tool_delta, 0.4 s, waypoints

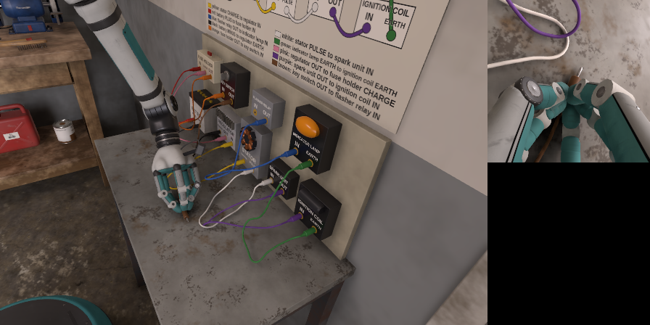R -122 535 538, 28 73 -63, -96 21 -17, 6, tips 0 -12 146, 8 -3 144, 8 9 147, -4 9 145, -9 -5 145. Base. Camera 553, 3 59 80, 100 -5 0

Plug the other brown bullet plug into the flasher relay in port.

R505499493501499499494t500507496i493503496m491490493r504491494l509505494 B500500500
